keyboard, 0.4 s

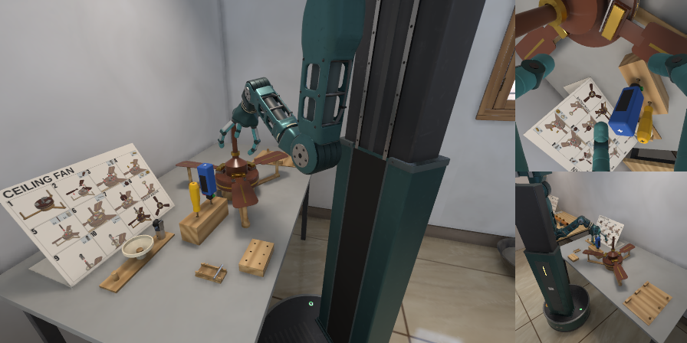R -84 257 826, -35 91 24, 4 26 -96, 102, tips 0 -59 152, 52 30 152, -51 30 153. Base. Camera 1249, -1 41 91, 100 3 0

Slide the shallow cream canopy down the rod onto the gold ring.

> a68 r1 s67 i2 q14 l8
